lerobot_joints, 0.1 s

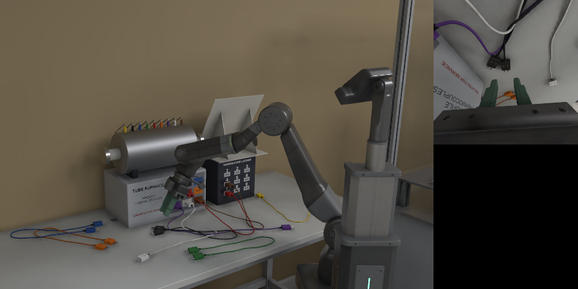R joints -70 41 67 26 53 -57, 263 612 89, -21 45 -87, -91 -42 0, 30. Torso joints 330. Base. Camera -1393 466 781, 97 -3 -25, -2 -100 1
{"j1.pos": -69.9, "j2.pos": 40.9, "j3.pos": 66.7, "j4.pos": 26.0, "j5.pos": 52.9, "j6.pos": -56.9, "grip.pos": 27, "t1.pos": 329.6, "forward.pos": 0.0, "left.pos": 0.0, "turn_left.pos": 0.0}

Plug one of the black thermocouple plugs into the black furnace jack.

{"j1.pos": -69.9, "j2.pos": 43.0, "j3.pos": 66.4, "j4.pos": 27.2, "j5.pos": 52.0, "j6.pos": -59.4, "grip.pos": 27, "t1.pos": 329.6, "forward.pos": -0.1, "left.pos": -0.1, "turn_left.pos": 0.0}
